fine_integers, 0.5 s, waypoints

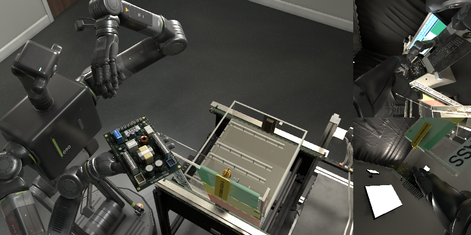R 440 -50 1503, 32 35 88, 59 65 -47, 30, tips 55 104 74, 27 144 96, 5 153 102, -18 145 98, -40 122 85. L 244 95 1467, 45 -12 -88, -22 95 -24, 84, tips 15 3 125, 21 -96 126, 4 -96 125, -12 -97 121, -28 -97 106. Camera 804 -393 2221, -36 50 -79, 85 53 -4
43973,-5046,150264,-4710,1799,-7236,2961,5497,10384,7408,2689,14382,9638,458,15308,10179,-1789,14479,9759,-3953,12217,8509,24364,9548,146658,-3724,26575,-2641,8414,1493,289,12462,2078,-9601,12553,398,-9650,12538,-1240,-9682,12138,-2796,-9699,10617

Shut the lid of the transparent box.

44140,-4938,150316,-4730,1796,-7244,2976,5858,10261,7405,2683,14328,9648,479,15329,10208,-1754,14425,9828,-3963,12214,8610,29233,14932,136962,618,25385,-1444,8447,1492,284,12473,2079,-9641,12537,388,-9674,12539,-1246,-9695,12135,-2792,-9710,10619
